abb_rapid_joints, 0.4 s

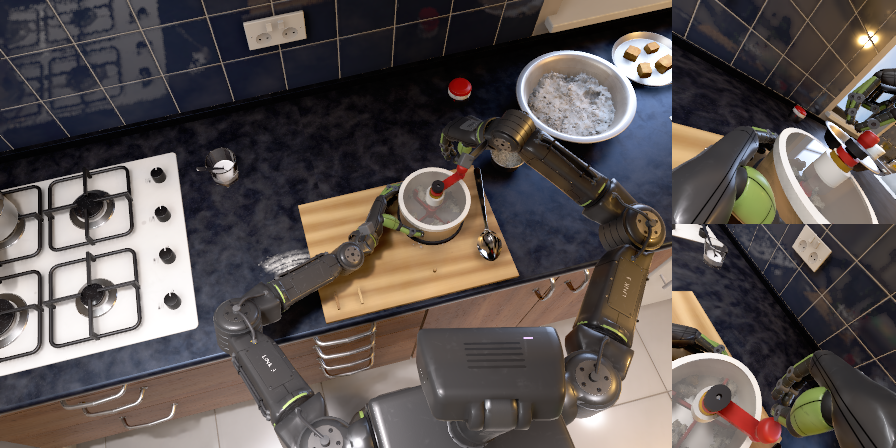R joints 89 45 -72 86 77 -71 16, 597 -207 177, 1 0 -100, 91 41 0, 3, tips 16 38 124, 24 56 125, 6 57 125, -10 40 66, -22 39 59. L joints 73 26 -101 89 145 16 14, 550 -103 67, -1 -97 -26, -100 1 0, 96, tips 15 24 116, 21 -112 121, 3 -111 123, -12 -113 118, -27 -103 103. Torso joints 389. Base. Camera -39 186 1263, 44 -7 -89, -25 -97 -4
T_ROB_R: MoveAbsJ [88.6,45.1,-71.8,86.2,77.3,-71.1,16.2], vmax, fine, tool0;
T_ROB_R: g_MoveTo 2.8;
T_ROB_R: Set_thumb [15.5,38.4,124.2];
T_ROB_R: Set_index [23.6,55.9,125.3];
T_ROB_R: Set_middle [6.4,56.6,125.2];
T_ROB_R: Set_ring [-9.8,40.2,65.8];
T_ROB_R: Set_little [-21.7,39.1,59.2];
T_ROB_L: MoveAbsJ [73.2,25.7,-100.7,89.5,145.2,15.7,13.6], vmax, fine, tool0;
T_ROB_L: g_MoveTo 96.0;
T_ROB_L: Set_thumb [14.8,24.5,116.0];
T_ROB_L: Set_index [21.2,-112.3,121.3];
T_ROB_L: Set_middle [3.5,-110.8,123.3];
T_ROB_L: Set_ring [-12.3,-113.0,118.1];
T_ROB_L: Set_little [-27.4,-103.1,102.9];
Set_torso [389.4];
Set_base [0.0,0.0,0.0];

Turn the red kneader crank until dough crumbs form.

T_ROB_R: MoveAbsJ [88.5,58.6,-71.3,109.4,78.4,-73.3,26.9], vmax, fine, tool0;
T_ROB_R: g_MoveTo 4.7;
T_ROB_R: Set_thumb [15.0,37.3,124.7];
T_ROB_R: Set_index [23.5,56.5,125.5];
T_ROB_R: Set_middle [6.4,56.3,125.1];
T_ROB_R: Set_little [-21.5,39.1,59.2];
T_ROB_L: MoveAbsJ [73.4,25.4,-100.8,89.4,145.5,15.8,13.6], vmax, fine, tool0;
T_ROB_L: Set_thumb [15.6,23.2,116.8];
T_ROB_L: Set_index [20.7,-105.4,123.7];
T_ROB_L: Set_middle [4.5,-108.8,123.3];
T_ROB_L: Set_ring [-12.3,-112.0,118.1];
T_ROB_L: Set_little [-27.6,-104.2,102.7];
Set_torso [388.4];
Set_base [0.0,0.1,0.0];
